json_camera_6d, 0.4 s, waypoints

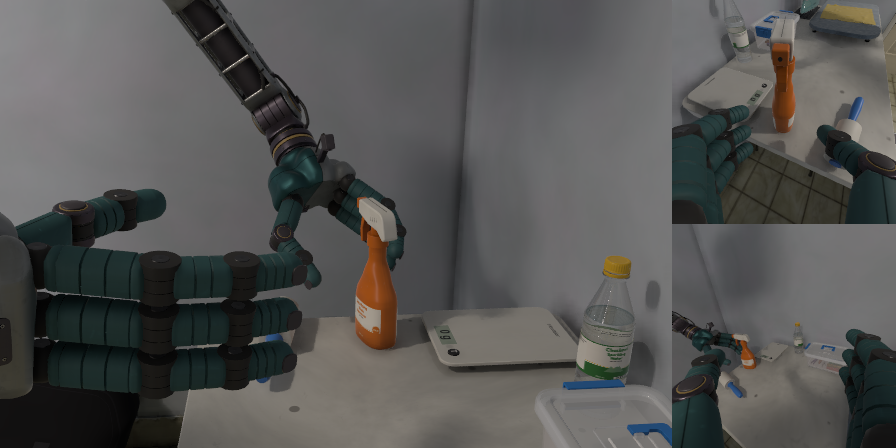R -120 26 588, 80 -13 59, 59 37 -72, 202, tips 0 -119 232, 37 116 235, 0 116 235, -37 116 235. L 21 67 1153, 39 80 -47, -88 16 -45, 115, tips 0 73 232, 37 -70 235, 0 -70 235, -37 -70 235. Camera 553, 0 -94 -34
{"right": {"position": [-0.120, 0.026, 0.588], "rotation": [0.121, -0.920, -0.372, 0.592, 0.368, -0.718], "gripper": 0.202, "thumb": [0.000, -0.119, 0.232], "index": [0.037, 0.116, 0.235], "middle": [0.000, 0.116, 0.235], "ring": [-0.037, 0.116, 0.235]}, "left": {"position": [0.021, 0.067, 1.153], "rotation": [0.286, -0.585, -0.759, -0.877, 0.159, -0.453], "gripper": 0.115, "thumb": [0.000, 0.073, 0.232], "index": [0.037, -0.070, 0.235], "middle": [0.000, -0.070, 0.235], "ring": [-0.037, -0.070, 0.235]}}

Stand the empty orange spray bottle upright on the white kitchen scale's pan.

{"right": {"position": [-0.120, 0.026, 0.588], "rotation": [0.120, -0.920, -0.372, 0.592, 0.367, -0.717], "gripper": 0.202, "thumb": [0.000, -0.119, 0.232], "index": [0.037, 0.116, 0.235], "middle": [0.000, 0.116, 0.235], "ring": [-0.037, 0.116, 0.235]}, "left": {"position": [0.050, 0.106, 1.112], "rotation": [0.292, -0.586, -0.756, -0.872, 0.162, -0.462], "gripper": 0.083, "thumb": [0.000, 0.058, 0.232], "index": [0.037, -0.051, 0.235], "middle": [0.000, -0.051, 0.235], "ring": [-0.037, -0.051, 0.235]}}
